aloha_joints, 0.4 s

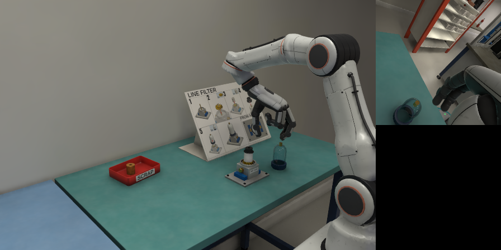R joints 13 20 87 -71 126 90, 503 -215 157, -3 0 -100, -83 -55 2, 66, tips 21 23 176, 33 110 177, 9 110 178, -14 58 93, -30 55 85. Torso joints 437. Base. Camera -217 821 614, 71 -62 -33, -66 -76 0
[0.221, 0.347, 1.517, -1.240, 2.198, 1.579, 0.49, 0.021, 0.023, 0.176, 0.033, 0.110, 0.177, 0.009, 0.110, 0.178, -0.014, 0.058, 0.093, -0.030, 0.055, 0.085, 0.437, 0.000, 0.000, 0.000]

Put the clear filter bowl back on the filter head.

[0.270, 0.154, 1.773, -1.185, 1.678, 1.417, 0.49, 0.021, 0.023, 0.176, 0.033, 0.111, 0.177, 0.009, 0.110, 0.178, -0.014, 0.058, 0.093, -0.030, 0.055, 0.085, 0.437, 0.000, 0.000, 0.000]
